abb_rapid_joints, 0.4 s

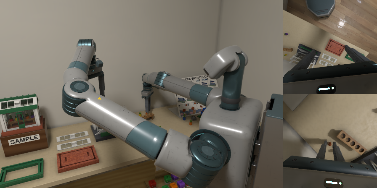R joints 98 8 120 43 -119 -75 -56, 746 -542 848, 0 0 -100, -18 98 0, 26. L joints 112 16 -83 68 105 -110 56, 668 82 1164, 0 0 -100, 0 100 0, 128. Torso joints 628. Base. Camera -84 763 1561, 53 -77 -35, -83 -55 -2
T_ROB_R: MoveAbsJ [97.8,8.0,120.4,43.4,-118.8,-74.8,-55.9], vmax, fine, tool0;
T_ROB_R: g_MoveTo 25.6;
T_ROB_L: MoveAbsJ [111.9,15.8,-82.8,67.7,105.2,-109.7,55.8], vmax, fine, tool0;
T_ROB_L: g_MoveTo 128.0;
Set_torso [627.6];
Set_base [0.0,0.0,0.0];

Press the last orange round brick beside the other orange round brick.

T_ROB_R: MoveAbsJ [95.6,8.7,120.4,40.4,-117.9,-74.6,-54.3], vmax, fine, tool0;
